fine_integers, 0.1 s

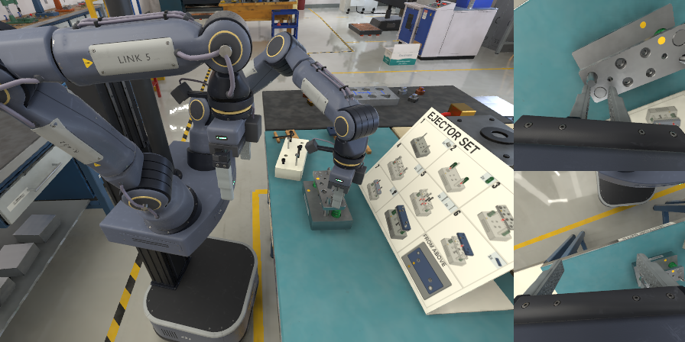R 302 -243 280, 0 0 -100, 0 100 0, 110. L 516 -79 95, 0 0 -100, 27 96 0, 26. Base. Camera 433 -616 589, -19 76 -62, 97 22 -2
30219,-24298,28042,-1,-31396,-7,11000,51604,-7912,9462,4323,31111,50,2563,0,0,0

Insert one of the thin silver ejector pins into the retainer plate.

30211,-24296,28042,-1,-31405,6,11000,51607,-7971,10281,4324,31108,49,2563,5,0,0
